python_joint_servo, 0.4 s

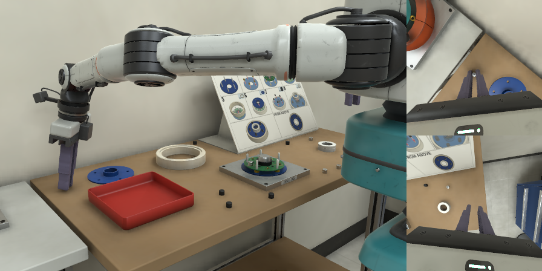R joints 94 76 -87 103 -88 96 -137, 419 -421 972, 0 0 -100, -29 -96 0, 22. L joints 88 39 -107 42 -86 69 -129, 632 470 857, 14 15 -98, 73 -69 0, 12. Torso joints 366. Base. Camera -253 765 1236, 74 -61 -29, -63 -77 0
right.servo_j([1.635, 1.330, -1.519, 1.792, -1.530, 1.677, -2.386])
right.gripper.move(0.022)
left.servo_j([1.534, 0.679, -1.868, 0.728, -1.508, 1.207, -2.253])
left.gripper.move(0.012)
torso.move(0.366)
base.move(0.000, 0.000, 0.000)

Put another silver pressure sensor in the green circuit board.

left.servo_j([1.542, 0.683, -1.868, 0.736, -1.510, 1.214, -2.250])
left.gripper.move(0.000)
